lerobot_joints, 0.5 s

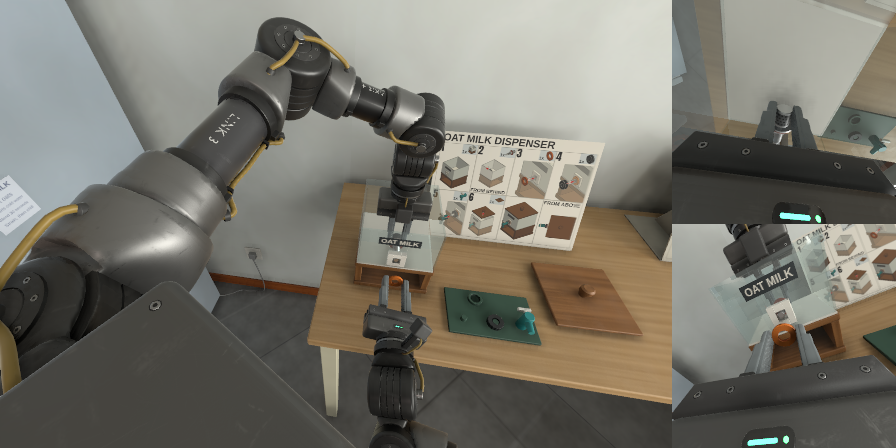R joints 39 -6 -112 90 80 -37 -155, 467 162 124, 88 47 -1, 47 -87 -18, 32. L joints 104 21 -124 84 -63 21 0, 579 223 140, -7 -3 -100, 47 -88 0, 21. Torso joints 796. Base. Camera 115 50 654, 56 43 -71, 61 -79 0
{"right_j1.pos": 38.7, "right_j2.pos": -5.5, "right_j3.pos": -111.6, "right_j4.pos": 90.1, "right_j5.pos": 80.2, "right_j6.pos": -36.7, "right_j7.pos": -154.8, "right_grip.pos": 29, "left_j1.pos": 104.4, "left_j2.pos": 21.4, "left_j3.pos": -123.8, "left_j4.pos": 83.7, "left_j5.pos": -63.1, "left_j6.pos": 20.6, "left_j7.pos": 0.4, "left_grip.pos": 19, "t1.pos": 795.7, "forward.pos": 0.0, "left.pos": 0.0, "turn_left.pos": 0.0}

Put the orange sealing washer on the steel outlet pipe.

{"right_j1.pos": 36.4, "right_j2.pos": -4.8, "right_j3.pos": -107.4, "right_j4.pos": 92.0, "right_j5.pos": 77.6, "right_j6.pos": -34.4, "right_j7.pos": -157.8, "right_grip.pos": 20, "left_j1.pos": 104.4, "left_j2.pos": 21.7, "left_j3.pos": -123.3, "left_j4.pos": 85.5, "left_j5.pos": -63.1, "left_j6.pos": 19.7, "left_j7.pos": 1.7, "left_grip.pos": 0, "t1.pos": 795.7, "forward.pos": 0.0, "left.pos": 0.0, "turn_left.pos": 0.0}
